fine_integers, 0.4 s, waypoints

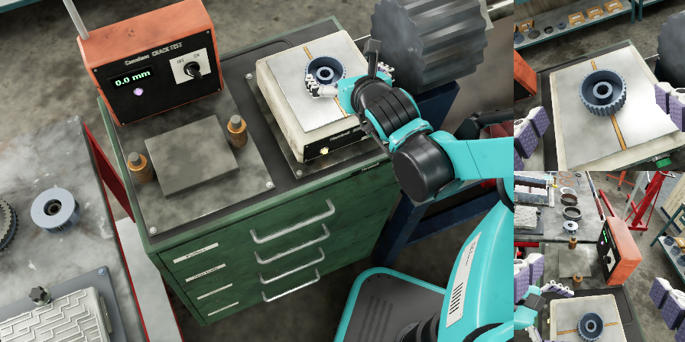R 428 -279 501, 80 36 -48, 45 -89 7, 116. L 455 -253 220, 48 -66 -57, -81 -59 0, 116. Camera 326 383 1007, 22 -42 -88, -92 -38 -5
42798,-27856,50089,-24788,-6456,-14989,11600,45481,-25331,22005,21978,-11244,11456,11578

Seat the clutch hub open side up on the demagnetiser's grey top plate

42858,-27895,50070,-24808,-6460,-14997,11600,44764,-24116,24205,21936,-11223,11513,11578
